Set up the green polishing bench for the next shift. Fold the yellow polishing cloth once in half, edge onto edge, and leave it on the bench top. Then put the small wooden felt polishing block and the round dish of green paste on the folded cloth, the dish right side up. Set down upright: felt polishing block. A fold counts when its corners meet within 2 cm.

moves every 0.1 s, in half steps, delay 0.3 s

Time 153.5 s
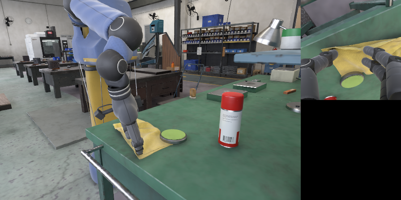C516 R485570384516594529469477592058t500458677i515538678m485538678e428451462

R499464512494514507500
R501478513490520511500
R502486514486524513500
R506484513484528514500
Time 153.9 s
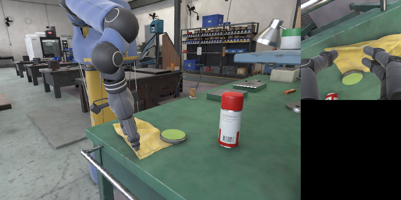C516 R483564383516595527473478594056t500459676i515538678m485538678e422444461

R507484512484528514500
R511484515484526514500
R511484515484526514500
R509484511485526511500
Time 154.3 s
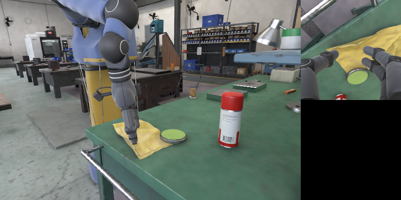C516 R484561385510598515493486599055t500460676i515538678m485538678e412439458

R507488510489520509500
R503492507492514508500
R502494505
R500496504498502501500
